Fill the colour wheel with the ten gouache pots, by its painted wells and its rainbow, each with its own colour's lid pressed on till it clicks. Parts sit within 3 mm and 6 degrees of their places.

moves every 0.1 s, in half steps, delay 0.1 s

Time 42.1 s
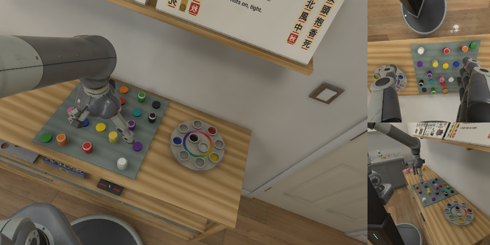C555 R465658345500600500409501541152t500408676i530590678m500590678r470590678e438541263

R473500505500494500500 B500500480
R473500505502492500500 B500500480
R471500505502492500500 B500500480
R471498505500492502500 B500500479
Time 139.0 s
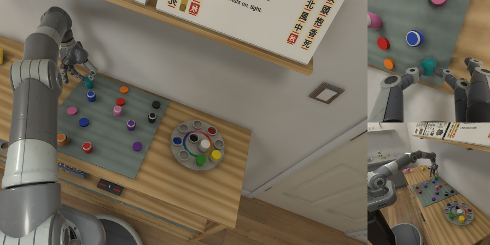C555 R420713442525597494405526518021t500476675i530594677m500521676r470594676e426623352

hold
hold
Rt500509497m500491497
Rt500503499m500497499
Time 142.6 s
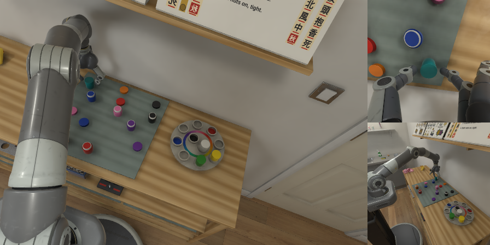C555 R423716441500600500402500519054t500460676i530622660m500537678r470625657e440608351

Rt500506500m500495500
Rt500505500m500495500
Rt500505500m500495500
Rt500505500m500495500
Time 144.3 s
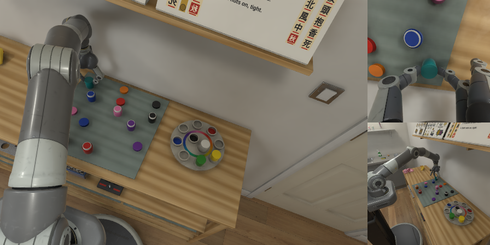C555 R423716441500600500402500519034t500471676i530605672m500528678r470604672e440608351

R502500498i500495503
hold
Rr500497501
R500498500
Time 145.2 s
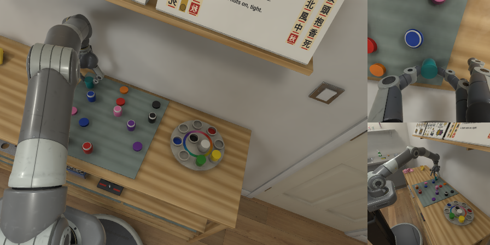C555 R423715441500600500402500519034t500471676i530601674m500528678r470595676e440608351

R502486500
R502482498
R500480498
R500478500
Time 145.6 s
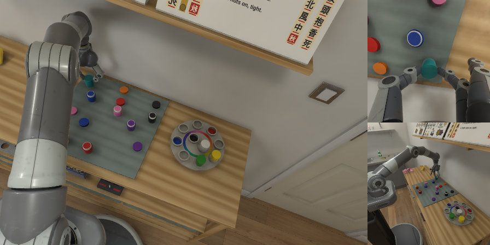C555 R424712441500600500402500519034t500471676i530601674m500528678r470595676e441606351

R500476502
R500478500
R500480500
R500482500
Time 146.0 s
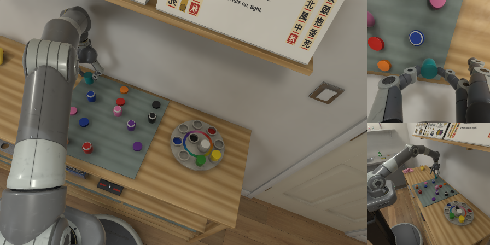C555 R424707441500600500402500519034t500471676i530601674m500528678r470595676e441603350

R500484500
R500486498
hold
R500496500
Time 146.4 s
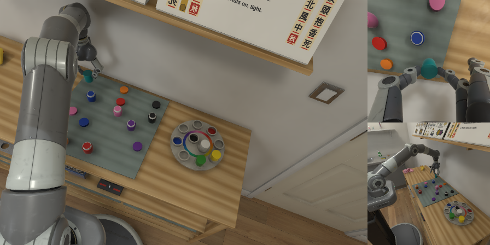C555 R424704441500600500402500519034t500471676i530601674m500528678r470595676e441602349

hold
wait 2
R504496497
R511492493
R518486486
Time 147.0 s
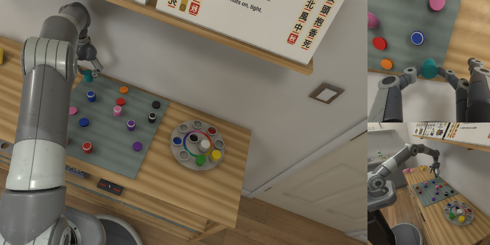C555 R424704441500600500402500519034t500471676i530601674m500528678r470595676e441601349

R527484479
R538486472500498500500
R549492466498494500500
R560496457498492500500
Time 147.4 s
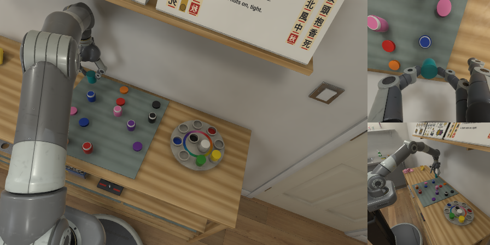C555 R430701437500600501402500518034t500471676i530601674m500528678r470595676e444594346

R571498450500492500500
R573498446500490500500
R571498448498490500500
R569500450498490500500e532464472
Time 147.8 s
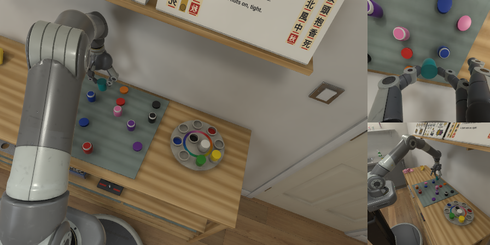C555 R444700426500600501401500511034t500471676i530601674m500528678r470595676e453583340

R571500450500490500500
R573500448500490500500
R573498448498490500500
R573498448498490500500
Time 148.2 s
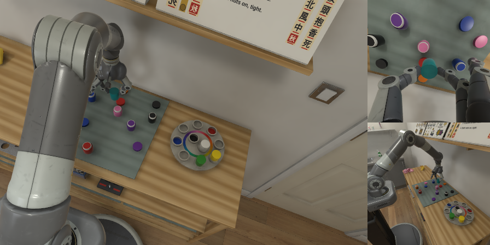C555 R460701415500600501400500503034t500471676i530601674m500528678r470595676e461575333

R571500448498492500500
R573500446500492500500
R573500448500490500500
R571498448498490500500
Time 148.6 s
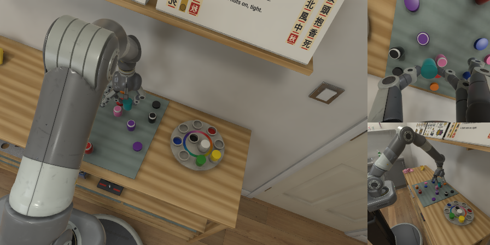C555 R476701403500600501400500496034t500471676i530601674m500528678r470595676e470570326

R571498450498490500500
R571500448498490500500
R571500446500490500500
R571498448500490500500
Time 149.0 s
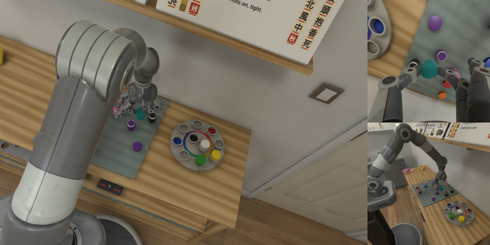C555 R492701392500600500401500487034t500471676i530601674m500528678r470595676e478566319

R571498448500492498500
R571500448500490498500
R571500448498490500500
R571500448498490500500
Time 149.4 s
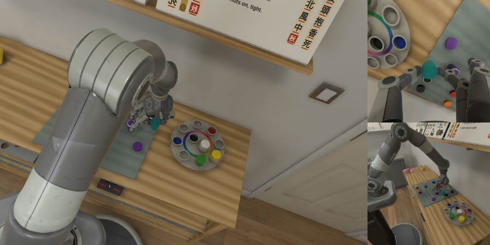C555 R508701380501600501402501480034t500471676i530601674m500528678r470595676e485564311

R571500450500490500500
R569500450500492500500
R571500448500492500500e523500475
R571500448
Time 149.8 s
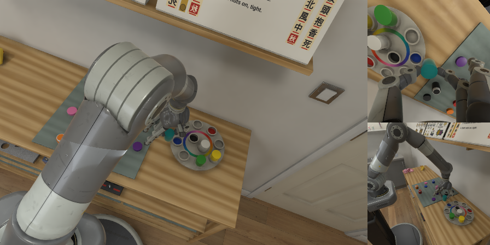C555 R524701369500600500404500472034t500471676i530601674m500528678r470595676e492563305

R569500450
R557508459
R544520469
R524530485
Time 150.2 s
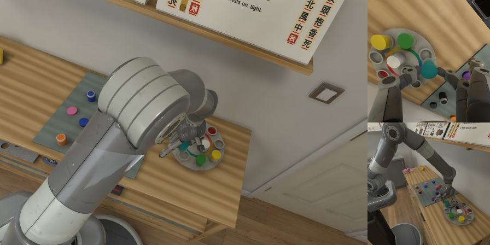C555 R538702358500600501405500470034t500471676i530601674m500528678r470595676e498564299

R506534497
R500528500
R500518500
hold
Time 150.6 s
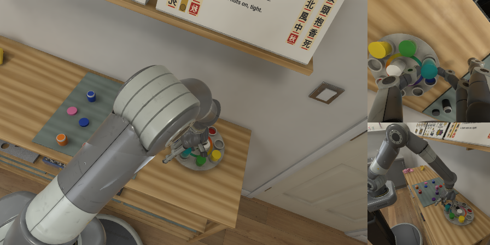C555 R541708357500600500404500470034t500471676i530601674m500528678r470595676e502568301

hold
R498500500
hold
hold
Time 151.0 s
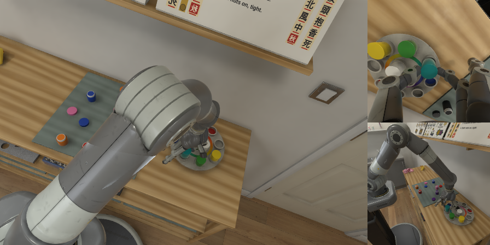C555 R541709356500600500404500470034t500471676i530601674m500528678r470595676e502568301

hold
R498500500
R498502500498500502500
R498504500
R500506500
R498506500
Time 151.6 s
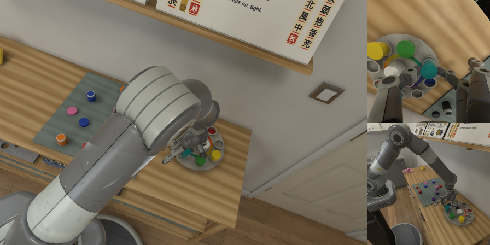C555 R541710356500600499404499470034t500471676i530601674m500528678r470595676e502569302

R500506500
R500506500
R500508500
R500508500
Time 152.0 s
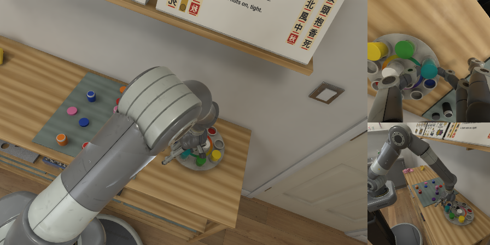C555 R541712356500600499404499470034t500471676i530601674m500528678r470595676e503570302

R500508500
R500508500
R498508500
R500506500
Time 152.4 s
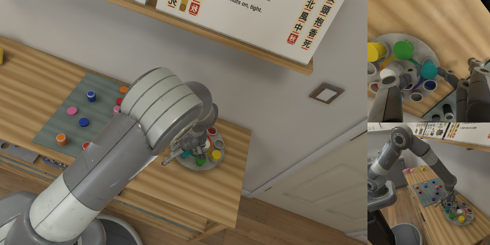C555 R541714356500600499404499470034t500471676i530601674m500528678r470595676e504571303

R500504500
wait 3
Rt500507498m500489497
Rt500501500m500499500
Rt500498500m500501500
Rt500497500m500502500
Rt500496500m500503500
